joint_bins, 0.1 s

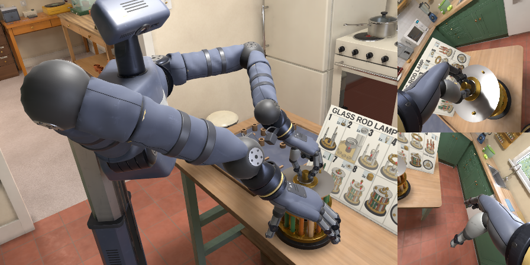R joints 6 135 -21 133 87 -22 49, 414 -372 340, 0 0 -100, 100 0 0, 96, tips 15 -12 123, 21 106 124, 4 106 125, -13 107 122, -28 104 102. L joints 90 20 -103 111 -134 73 -93, 506 -20 218, 3 0 -100, -97 23 -3, 13, tips 15 -32 124, 24 -61 125, 6 -60 125, -10 -43 56, -22 -42 51. Torso joints 779. Base. Camera 287 -917 892, -8 87 -49, 99 3 -11

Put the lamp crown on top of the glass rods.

128 128 128 128 128 128 128 255 128 128 128 128 128 128 128 128 128 128 128 128 128 128 128 127 128 127 128 127 127 128 0 128 128 128 128 128 128 128 128 128 128 128 128 128 128 128 128 128 128 128
